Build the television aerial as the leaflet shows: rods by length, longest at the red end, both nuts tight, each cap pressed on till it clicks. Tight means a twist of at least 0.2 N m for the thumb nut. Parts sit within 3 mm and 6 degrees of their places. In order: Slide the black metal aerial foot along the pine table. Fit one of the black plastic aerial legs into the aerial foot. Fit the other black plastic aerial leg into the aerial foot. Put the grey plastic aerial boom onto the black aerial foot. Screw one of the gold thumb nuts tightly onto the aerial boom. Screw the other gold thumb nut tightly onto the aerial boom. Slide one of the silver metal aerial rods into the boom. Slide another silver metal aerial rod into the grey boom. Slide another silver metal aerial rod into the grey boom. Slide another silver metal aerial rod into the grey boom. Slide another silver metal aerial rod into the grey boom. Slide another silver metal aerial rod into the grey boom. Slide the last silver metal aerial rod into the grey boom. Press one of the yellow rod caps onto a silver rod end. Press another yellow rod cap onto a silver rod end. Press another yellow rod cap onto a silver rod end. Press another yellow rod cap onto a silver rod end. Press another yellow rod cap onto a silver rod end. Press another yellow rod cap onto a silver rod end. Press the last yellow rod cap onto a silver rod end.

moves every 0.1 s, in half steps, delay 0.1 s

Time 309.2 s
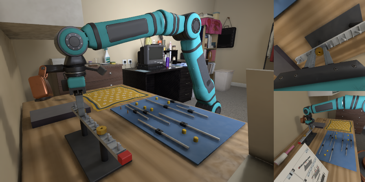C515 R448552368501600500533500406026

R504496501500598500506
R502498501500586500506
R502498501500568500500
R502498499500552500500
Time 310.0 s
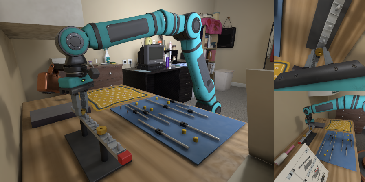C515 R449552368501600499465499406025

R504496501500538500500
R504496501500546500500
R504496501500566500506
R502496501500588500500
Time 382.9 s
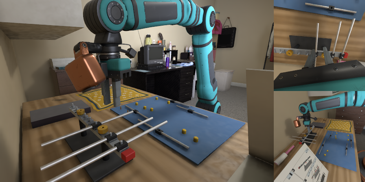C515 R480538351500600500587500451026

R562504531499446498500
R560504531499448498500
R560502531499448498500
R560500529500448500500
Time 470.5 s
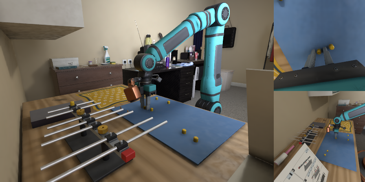C515 R507573426500600500566500425026

hold
hold
R502498499
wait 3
R502488501
R502474501
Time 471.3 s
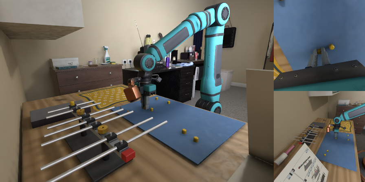C515 R506573426500600500566500425014

R500446500
R500420500
R499394498
R499376496
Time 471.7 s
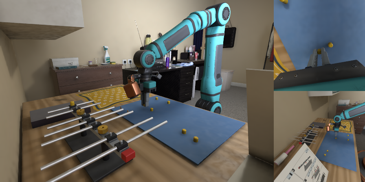C515 R506568426500600500566500425014

R492366492
R481368482
R455394465
R429422445
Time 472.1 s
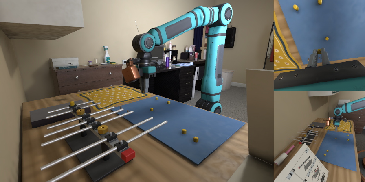C515 R505549425500600500566500425014

R408454428
R395476419
R392486415
R390490414
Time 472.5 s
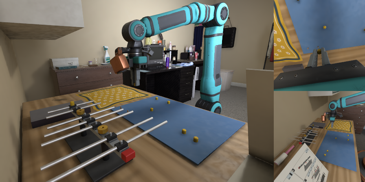C515 R493540416500600500566500425014

R390492414
R390494416
R388496416
R388496414
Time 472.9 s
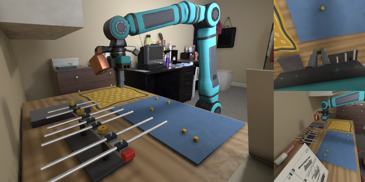C515 R477538403500600500566500425014

R388496414
R389498412
R391498411
R395502412
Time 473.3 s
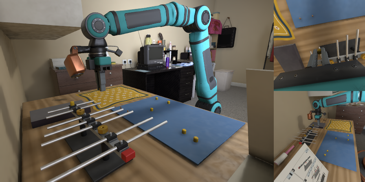C515 R459538390500600500566500425014

R409514423
R427528439
R452536461
R476534480
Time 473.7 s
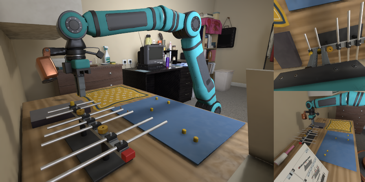C515 R444540378501600500566500425014

R492524492
hold
hold
hold
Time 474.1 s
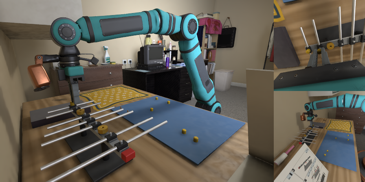C515 R441545376500600500566500425014

hold
hold
R504504499
R506508498
hold
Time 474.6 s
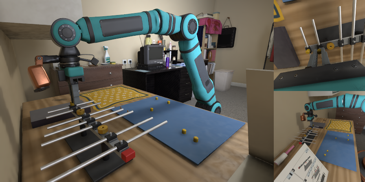C515 R441545376500600500566500425014

R504504499
hold
hold
hold
R502498499
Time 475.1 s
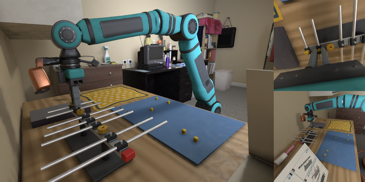C515 R441546375500600500566500425014

R502500499
R502502499
R502502499
R502502499
R502502499
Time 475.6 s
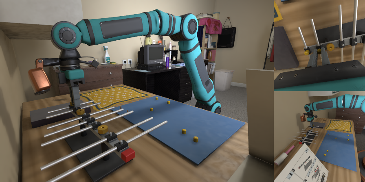C515 R441547375500600500566500425014

R502502501
R502504501
hold
R502502499
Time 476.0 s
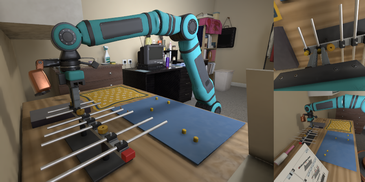C515 R441548375500600500566500425014

R502502499
R502502499
R502504501
hold
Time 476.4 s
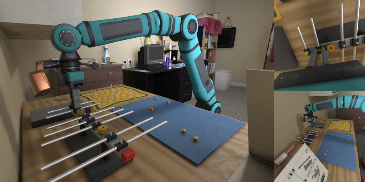C515 R441549375500600500566500425014

R502504499
R502504499
R502506499
R502508499
R502498499
hold
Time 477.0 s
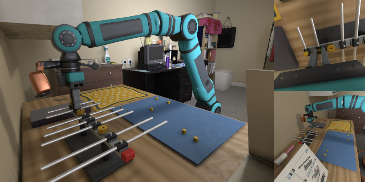C515 R441549375500600500566500425014

hold
hold
hold
hold
R502494499
R502492499
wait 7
R502492499500500500515
R502494499500500500512
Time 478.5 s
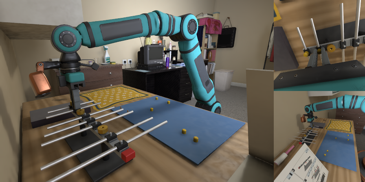C515 R441549375500600500566500425014

hold
hold
hold
hold
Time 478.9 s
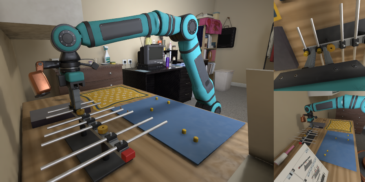C515 R441549375500600500566500425026

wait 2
R502486501
R504472501
R510450506
R522434513
R552440531
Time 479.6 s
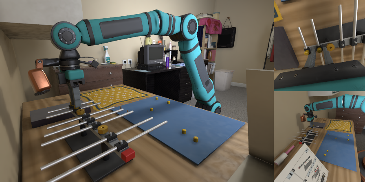C515 R441546375500600500566500425026

R582458548
R606482562
R618498568
R621508571
